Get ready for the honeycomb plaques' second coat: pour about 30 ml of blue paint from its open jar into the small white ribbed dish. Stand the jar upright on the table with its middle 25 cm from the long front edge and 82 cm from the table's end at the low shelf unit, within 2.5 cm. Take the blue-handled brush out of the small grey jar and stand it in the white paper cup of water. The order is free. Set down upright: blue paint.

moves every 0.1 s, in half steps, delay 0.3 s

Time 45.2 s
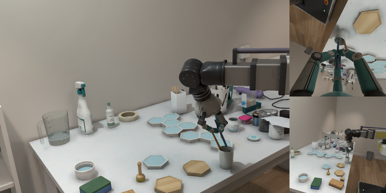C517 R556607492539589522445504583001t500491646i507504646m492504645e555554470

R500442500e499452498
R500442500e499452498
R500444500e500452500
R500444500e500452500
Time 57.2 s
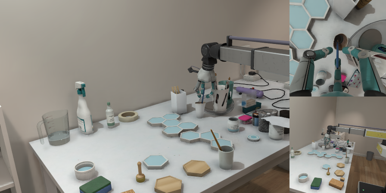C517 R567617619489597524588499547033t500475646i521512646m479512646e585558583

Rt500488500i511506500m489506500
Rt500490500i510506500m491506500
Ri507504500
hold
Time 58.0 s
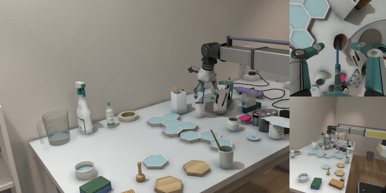C517 R567617619489597524588499547079t500453647i541524647m459524646e585558583

R500440500e503452495
R500438500e505452494
R500438500e503452497
R500440500e502452499
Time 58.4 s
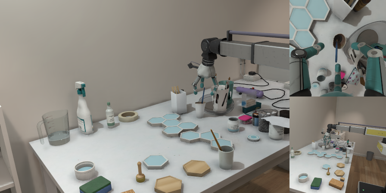C517 R567610619489596524588499547079t500453647i541524647m459524646e585552583

R500440500e502452499
R500440500e502452499
R500440500e502452499
R500440500e502452499
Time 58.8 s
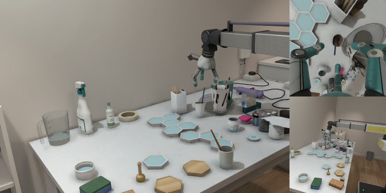C517 R567600619488596525588499547079t500453647i541524647m459524646e585542582

R500444500e501452502
R500452500e497452505
R500468500e497466505
R500486500
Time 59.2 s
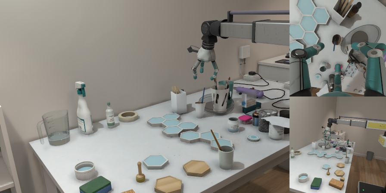C517 R567590619488596525588499547079t500453647i541524647m459524646e585532582

hold
hold
hold
hold
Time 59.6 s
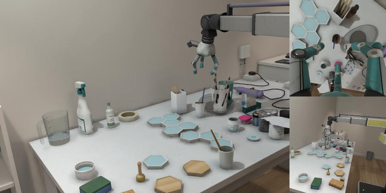C517 R567585619489597524588499547079t500453647i542524647m459524646e585525583

hold
hold
hold
hold
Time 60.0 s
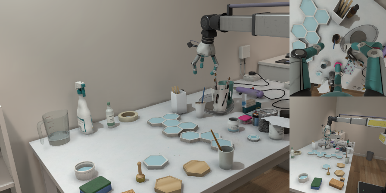C517 R567585619489597524588499547079t500453647i542524647m459524646e585525583

hold
hold
hold
hold
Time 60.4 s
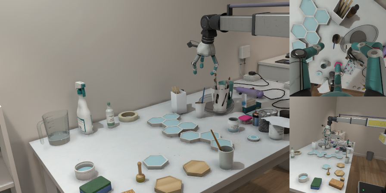C517 R567585619489597524588499547079t500453647i542524647m459524646e585525583

hold
hold
hold
hold
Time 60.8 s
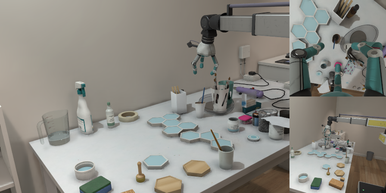C517 R567585619489597524588499547079t500453647i542524647m459524646e585525583

hold
hold
hold
hold
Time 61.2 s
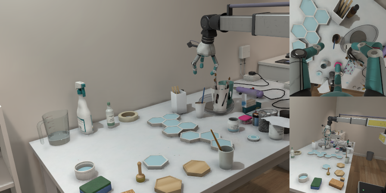C517 R567585619489597524588499547079t500453647i542524647m459524646e585525583

done
